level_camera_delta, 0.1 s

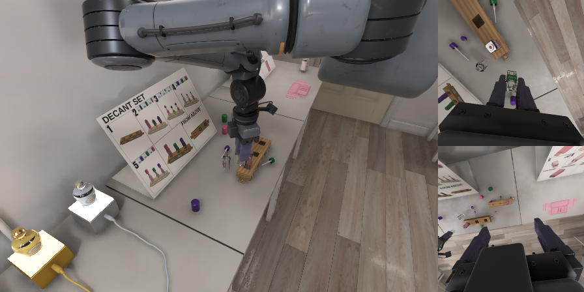R 146 183 1033, 0 100 0, 46 0 89, 94. L 72 486 550, 0 100 0, 30 0 -95, 24. Camera 1440, 0 64 77, 100 0 0

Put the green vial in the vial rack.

R500500500500500500500 L512497525500517500495
